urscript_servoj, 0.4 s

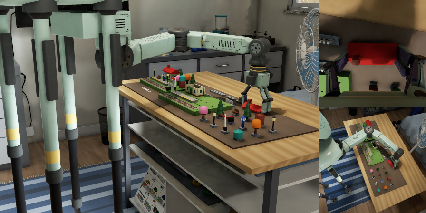R joints -5 96 92 88 83 88 -72, 668 -353 22, 0 0 -100, -18 -98 0, 102. Torso joints 619. Base. Camera -673 -1133 478, 68 67 -29, 70 -71 0
servoj([-0.0941, 1.6841, 1.6113, 1.5354, 1.4568, 1.5381, -1.2575])
rq_move(38)
set_torso([0.619])
set_base([0.000, 0.000, 0.0000])

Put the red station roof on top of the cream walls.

servoj([-0.0987, 1.6875, 1.6084, 1.5415, 1.4538, 1.5400, -1.2591])
rq_move(63)
